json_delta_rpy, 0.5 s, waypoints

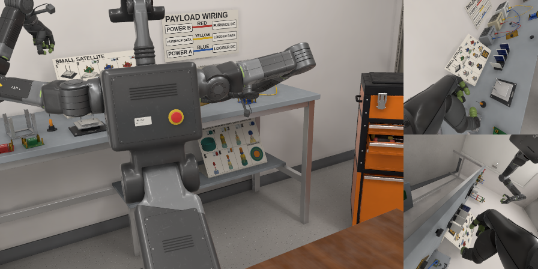R 465 -321 891, 94 26 -22, -27 96 0, 30, tips 15 16 124, 15 77 126, 6 44 74, -10 41 66, -22 39 60. L 450 310 1138, 0 0 -100, -92 40 0, 18, tips 17 -23 107, 17 -70 108, 6 -43 74, -10 -40 66, -22 -39 60. Base. Camera -1223 201 1341, 91 -27 -33, -30 -95 -4

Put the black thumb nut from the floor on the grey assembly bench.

{"done": true}
